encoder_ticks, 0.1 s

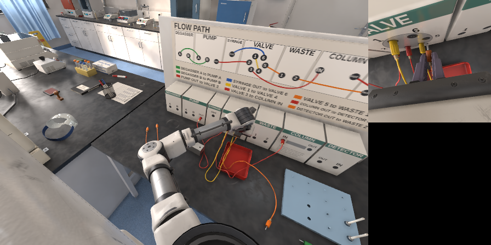R joints -60 69 83 107 -51 -80 -43, 830 54 88, 50 0 -87, 0 -100 0, 11. Torso joints 685. Base. Head 30 44. Camera 241 41 660, 62 36 -69, 50 -87 0
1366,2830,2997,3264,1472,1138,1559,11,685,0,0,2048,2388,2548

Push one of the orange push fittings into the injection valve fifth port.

1366,2830,2997,3264,1472,1138,1559,0,685,0,0,2048,2388,2548
